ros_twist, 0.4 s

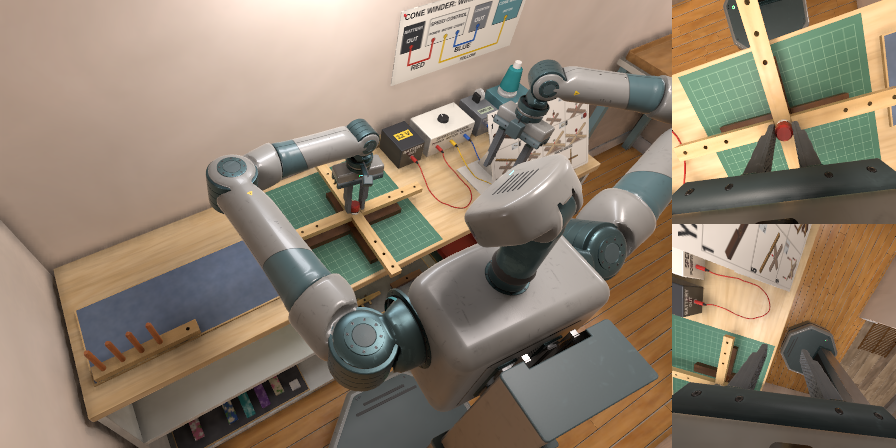R 407 -351 249, -3 14 -99, -97 -25 0, 60. L 556 -11 99, 0 0 -100, 8 100 0, 30. Base. Camera -155 410 1101, 54 -27 -80, -42 -90 3

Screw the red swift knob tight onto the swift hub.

right_twist: {linear: {x: 0.000, y: 0.000, z: 0.000}, angular: {x: 0.00, y: 0.00, z: 0.00}}
right_gripper: {position: 0.060}
left_twist: {linear: {x: 0.000, y: 0.000, z: 0.000}, angular: {x: 0.00, y: 0.01, z: -1.78}}
left_gripper: {position: 0.028}
cmd_vel: {linear: {x: 0.000, y: 0.000}, angular: {z: 0.000}}
